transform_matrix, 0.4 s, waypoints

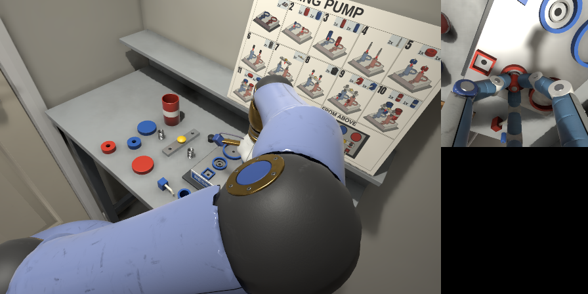R 491 -120 74, 0 0 -100, 99 -11 0, 11, tips 0 -14 146, 12 7 146, -12 7 146. Base. Camera 105 -231 589, 61 32 -73, 54 -84 8
matrix: 0.106 0.994 -0.002 0.491 0.994 -0.106 0.002 -0.120 0.002 -0.002 -1.000 0.074; gripper: 0.011; thumb: 0.000 -0.014 0.146; index: 0.012 0.007 0.146; middle: -0.012 0.007 0.146
base: 0.000 0.000 0.000

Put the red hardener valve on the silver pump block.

matrix: 0.110 0.994 -0.007 0.490 0.994 -0.110 0.001 -0.121 0.000 -0.007 -1.000 0.072; gripper: 0.000; thumb: 0.000 -0.006 0.142; index: 0.002 0.000 0.140; middle: -0.001 0.001 0.140
